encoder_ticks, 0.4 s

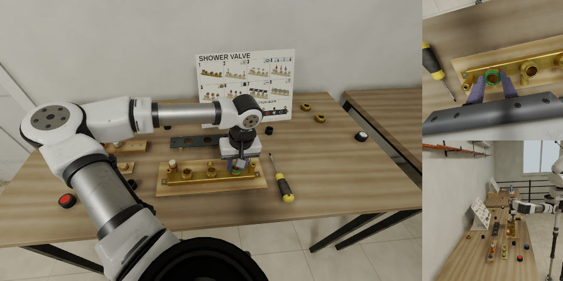R joints -46 103 88 131 79 83 96, 581 -122 72, 0 0 -100, 0 100 0, 34. Torso joints 591. Base. Head -6 47. Camera 249 -8 562, 68 -7 -73, -10 -100 0
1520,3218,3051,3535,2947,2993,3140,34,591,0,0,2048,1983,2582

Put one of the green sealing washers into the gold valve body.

1520,3218,3051,3535,2947,2993,3140,48,591,0,0,2048,1983,2582
